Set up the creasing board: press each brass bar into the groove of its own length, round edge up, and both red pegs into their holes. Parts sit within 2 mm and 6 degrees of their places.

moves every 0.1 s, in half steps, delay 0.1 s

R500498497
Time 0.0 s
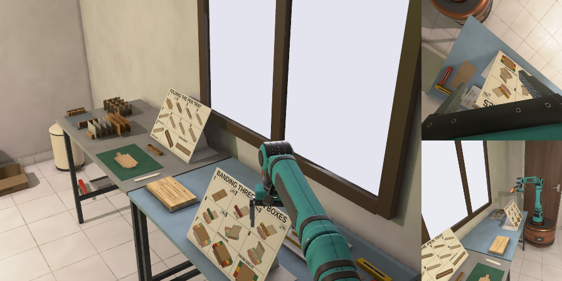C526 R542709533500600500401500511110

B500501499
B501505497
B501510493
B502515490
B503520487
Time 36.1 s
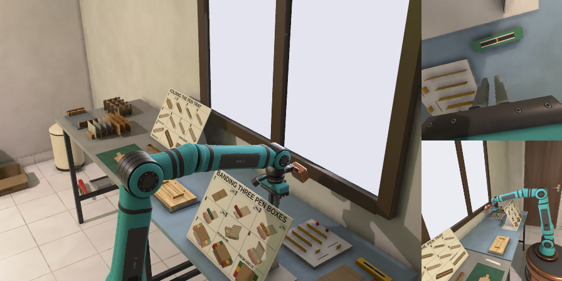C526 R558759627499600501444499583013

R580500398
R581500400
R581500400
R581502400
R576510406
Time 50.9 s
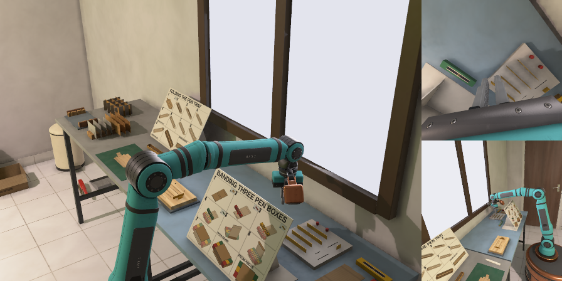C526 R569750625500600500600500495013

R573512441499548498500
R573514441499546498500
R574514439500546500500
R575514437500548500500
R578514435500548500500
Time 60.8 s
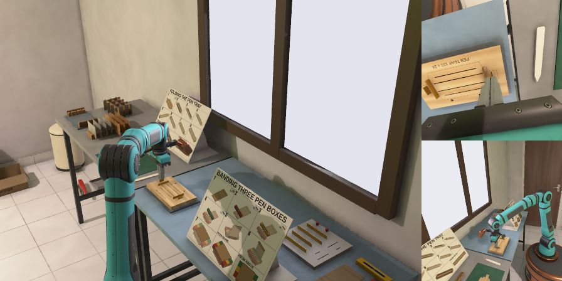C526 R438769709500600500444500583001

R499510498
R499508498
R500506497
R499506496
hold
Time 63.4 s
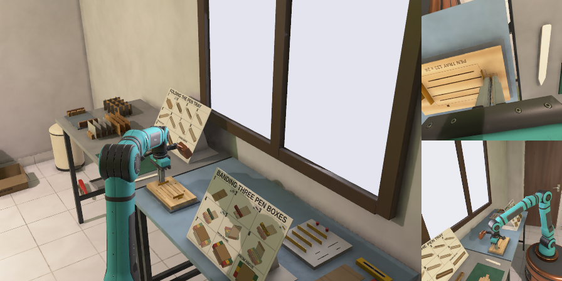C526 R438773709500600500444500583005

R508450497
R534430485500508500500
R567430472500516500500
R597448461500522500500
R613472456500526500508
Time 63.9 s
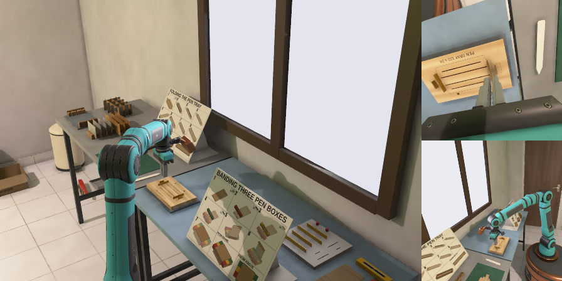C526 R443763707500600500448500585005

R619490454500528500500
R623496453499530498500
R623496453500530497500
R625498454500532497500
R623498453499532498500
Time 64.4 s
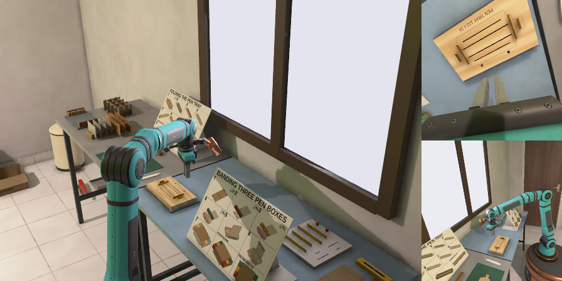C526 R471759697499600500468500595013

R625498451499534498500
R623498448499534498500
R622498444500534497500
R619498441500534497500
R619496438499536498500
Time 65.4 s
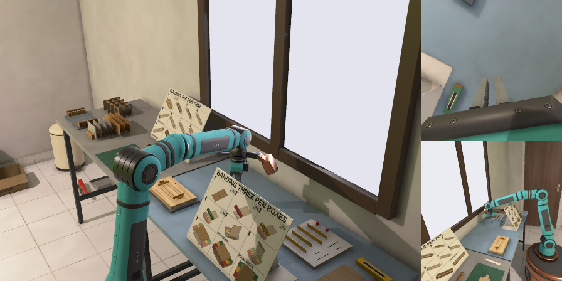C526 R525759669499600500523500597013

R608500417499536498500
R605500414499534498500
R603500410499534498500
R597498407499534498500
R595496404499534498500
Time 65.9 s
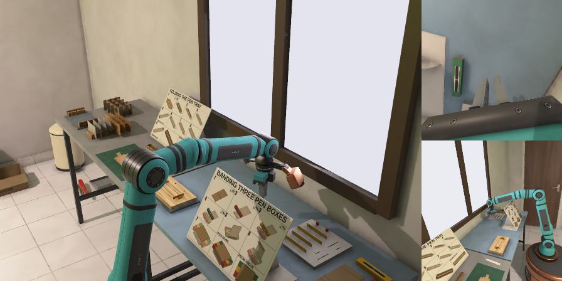C526 R550759650499600500550500587013

R592496404499532498500
R591498402499532498500
R592502404499530498500
R590504405499530498500
R588510412499526498500
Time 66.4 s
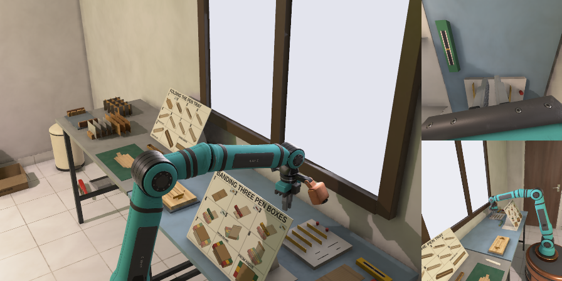C526 R571759628499600500571500571013

R580518421499524498500
R561534439499518498500
R542542456499514498500
R521540475
R510532490
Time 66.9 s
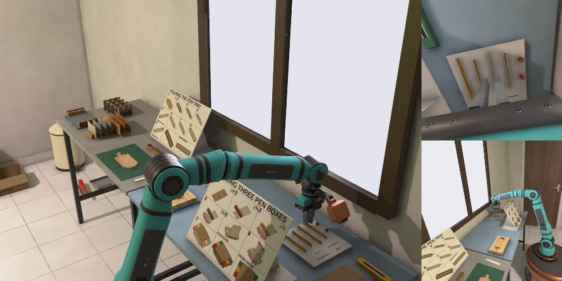C526 R587765611500600500582500557013

R500516497
hold
hold
hold
R498512501
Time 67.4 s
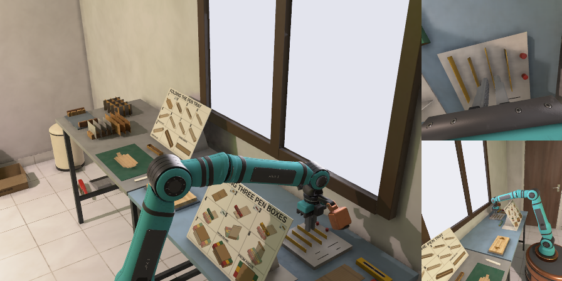C526 R588769610500600500583500556013

R498524501
R498530501
R499522498
R499514498
hold
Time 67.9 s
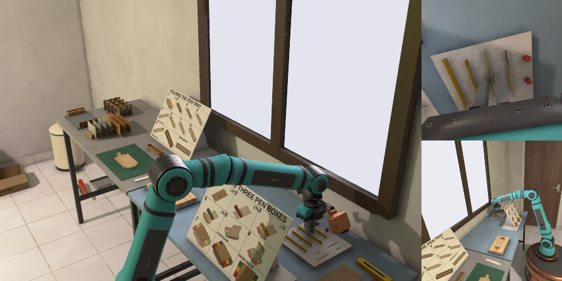C526 R588774610500600500583500556013

hold
R497498500
R497498500500500500487
hold
hold
hold
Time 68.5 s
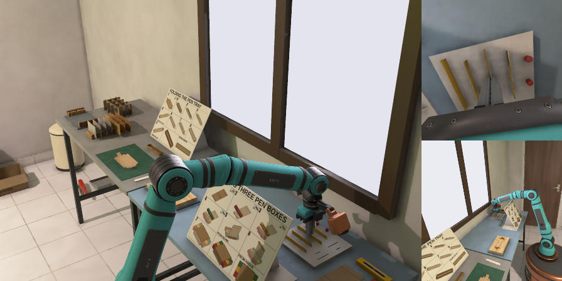C526 R588775610500600500583500556001

hold
hold
R499476498
R495452504
R482426519
R464420541
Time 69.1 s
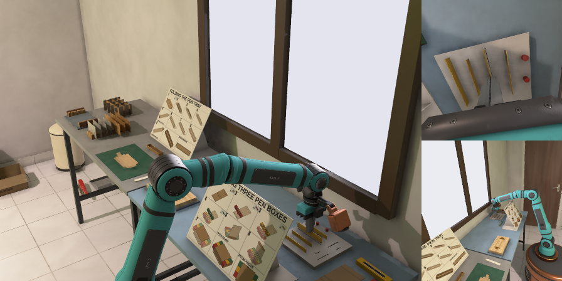C526 R588770610500600500583500556001

R444434568
R427460589
R419482598
R418492599
R418496599
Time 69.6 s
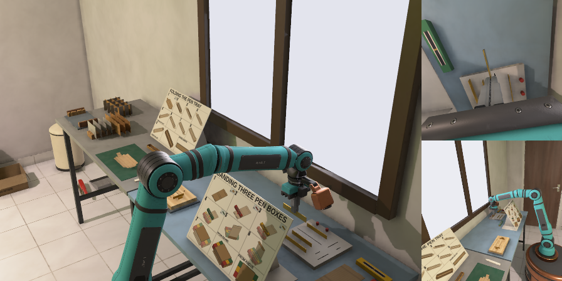C526 R574759628500600499583500556001

R416498600
R415498599
R414498597
R410496592
R406496588
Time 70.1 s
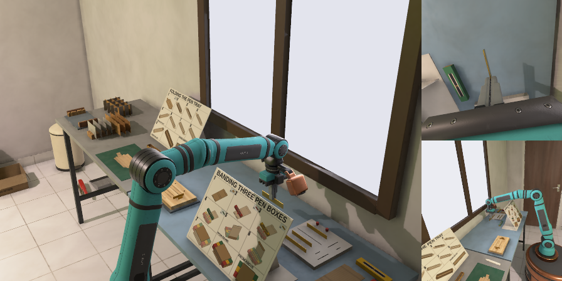C526 R555759652500600499583500556001

R398496581
R395498576
R390498570
R386500565
R382500558
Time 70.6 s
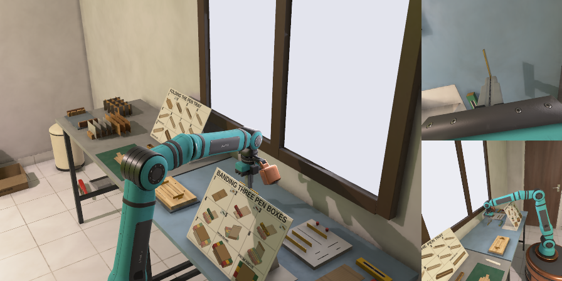C526 R532759671500600499583500556001

R380498552
R378496543
R375496539
R374496531
R373498527501500502500
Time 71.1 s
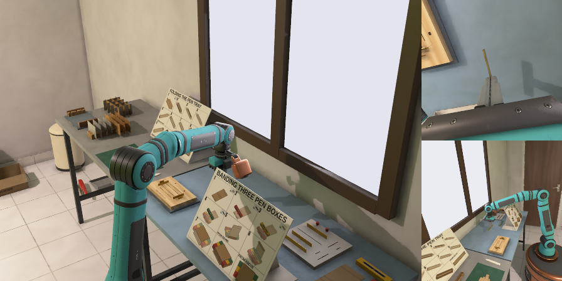C526 R504759683501600499583500556001

R373498524
R372498523
R371498521
R373498520
R380502519
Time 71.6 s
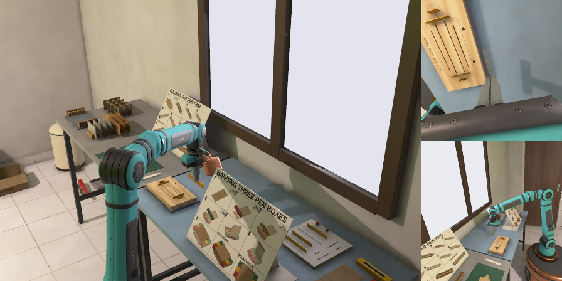C526 R475759689501600500583500556001

R388510517
R409518514
R431524509
R457526504
R477522500
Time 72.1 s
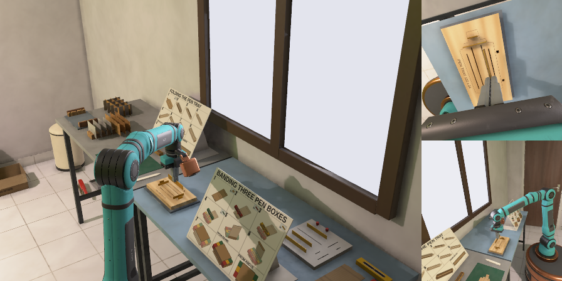C526 R454763693500600500583500556001

R492512499
hold
hold
hold
R498506497
R498514497
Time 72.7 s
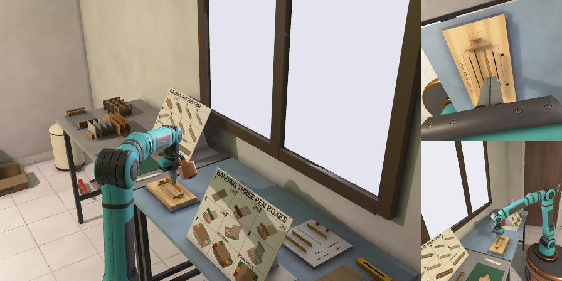C526 R452766694500600500583500556001

R498520497
R499516498
R499512498
R499508498
R499506498
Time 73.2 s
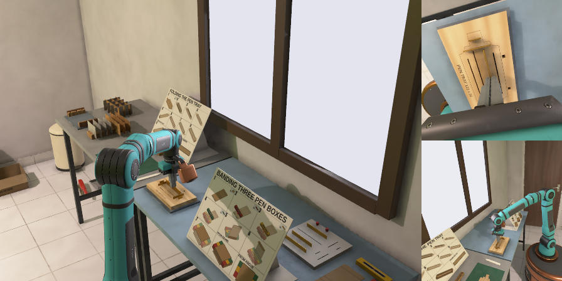C526 R452770694500600500583500556001

R499506498
R499506498
hold
hold
R499506498
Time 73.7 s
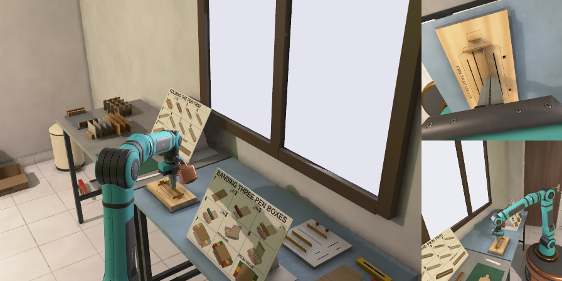C526 R452771694500600500583500556001

R500512497
R500516497
R499518496
R499518498
R499514498
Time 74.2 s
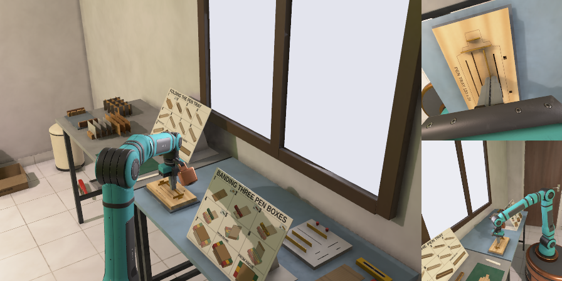C526 R452773694500600500583500556001

R499514498
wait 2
R499504496
R499496496500500500514
R499494496500500500506
hold
R498494497
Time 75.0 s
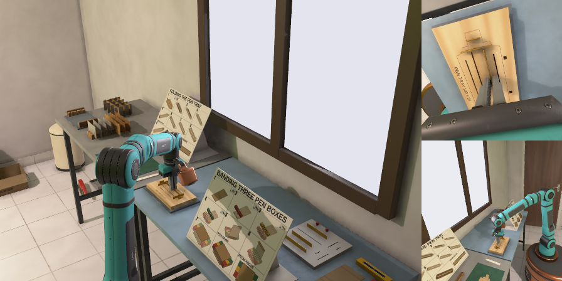C526 R452773694500600500583501556004

hold
hold
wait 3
R500474497
R505450496
R526424494
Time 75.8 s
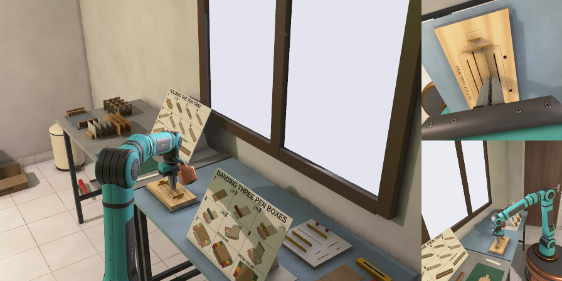C526 R452771693500600500583500556004

R553412493
R583418492
R605430490500500500510
R618444490
R621450488
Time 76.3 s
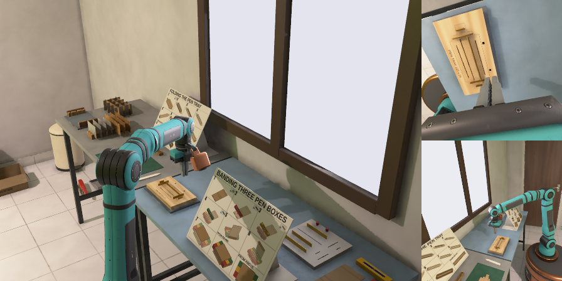C526 R468753692499600500583501556013

R622456480
R622462470
R620470455
R617478445
R612488431
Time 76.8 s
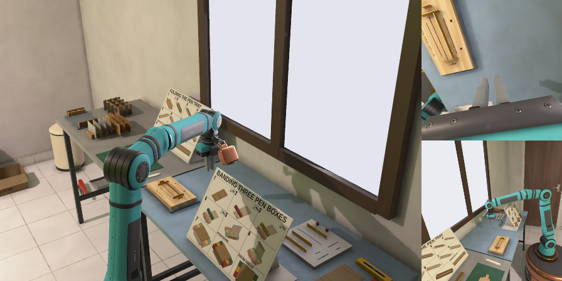C526 R496745685499600500583501556014

R607496422
R602500416
R595504411
R592508406
R589510403
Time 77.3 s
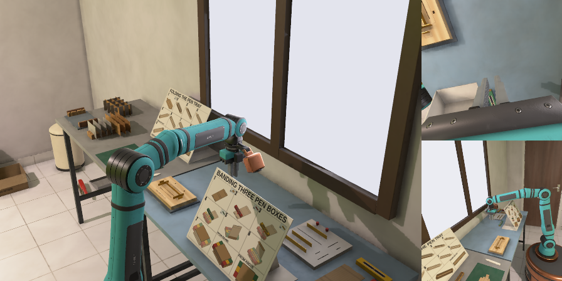C526 R520745667499600500583501556014

R585512401
R583516398
R579520396
R577522395
R577522395
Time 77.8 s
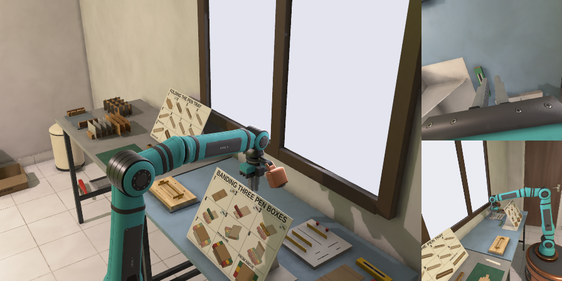C526 R539749644499600500583501556014

R578522392
R578522392
R578522392
R576524393
R576526396
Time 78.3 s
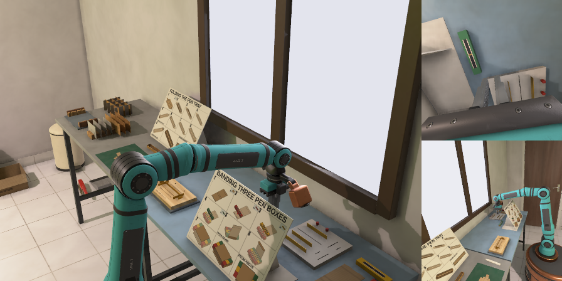C526 R557754620499600501583501556014

R569534404
R561542416
R544550437
R529552456
R514546476
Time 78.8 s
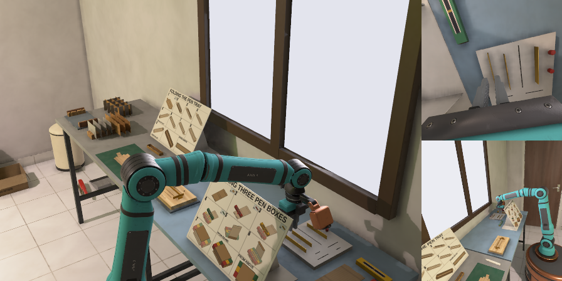C526 R571763600499600500583501556014

R504532489
R498516497
R497506500
hold
hold
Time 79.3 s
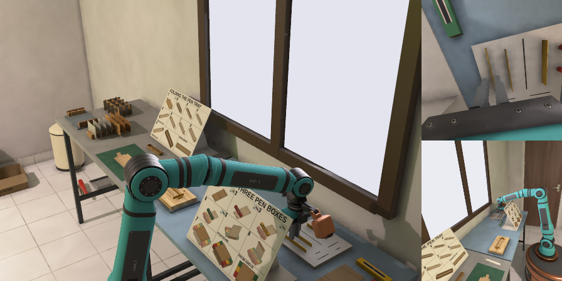C526 R572769598499600500583501556014

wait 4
R498498501
hold
hold
hold
R497510500
R500522500
R500528500
R500524500
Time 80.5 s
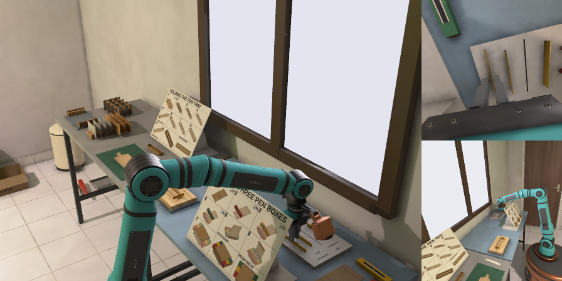C526 R572772599500600500583500556014

R497514500
hold
hold
R499498498500500500486
hold
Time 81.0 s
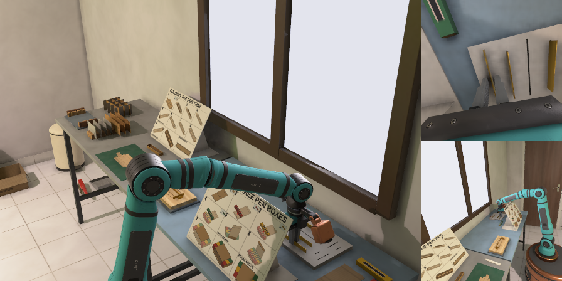C526 R572775599499600500583501556013

hold
hold
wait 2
R497474500
R495450504
R486426524
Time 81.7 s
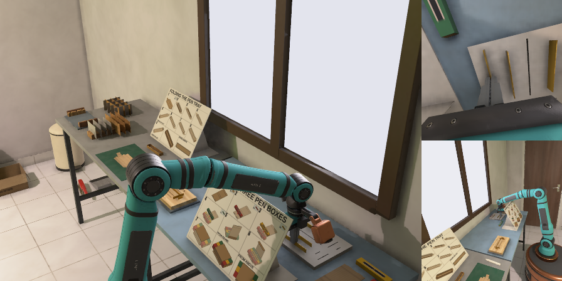C526 R572774599499600500583501556001

R473422552
R458438582
R449462602
R443484615
R441492619
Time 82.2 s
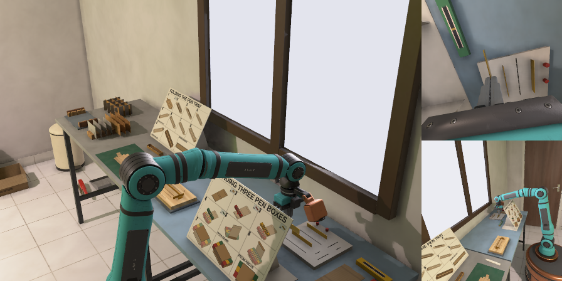C526 R565760612500600499583501556001

R440496617
R440498617
R437498617
R433498615
R426498610
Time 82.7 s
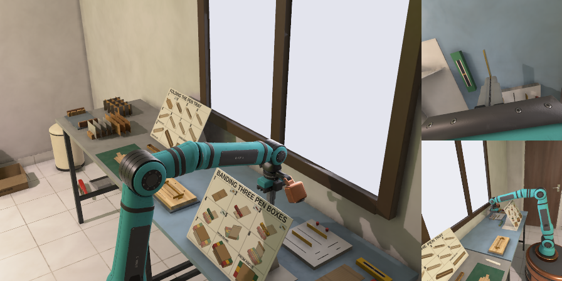C526 R553759640500600499583501556001

R423500605
R416500600
R410498592
R400496583
R392496573
